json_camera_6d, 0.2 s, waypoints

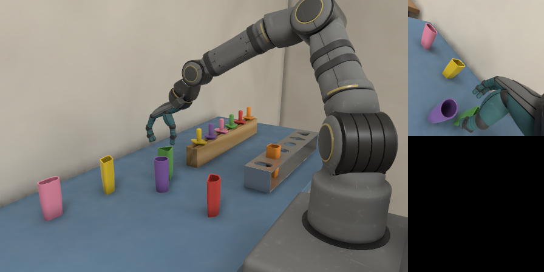R -116 9 988, -1 95 30, -88 -15 45, 52, tips 12 7 105, 20 72 106, 6 72 105. Base. Camera 452, 1 -95 -30
{"arm": {"position": [-0.116, 0.009, 0.988], "rotation": [-0.477, 0.259, -0.840, -0.879, -0.148, 0.454], "gripper": 0.052, "thumb": [0.012, 0.007, 0.105], "index": [0.020, 0.072, 0.106], "middle": [0.006, 0.072, 0.105]}, "base": [0.000, 0.000, 0.000]}

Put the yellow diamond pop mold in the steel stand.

{"arm": {"position": [-0.187, 0.013, 0.974], "rotation": [-0.462, 0.270, -0.845, -0.887, -0.148, 0.437], "gripper": 0.052, "thumb": [0.012, 0.007, 0.105], "index": [0.020, 0.072, 0.106], "middle": [0.006, 0.072, 0.106]}, "base": [0.000, 0.000, 0.000]}
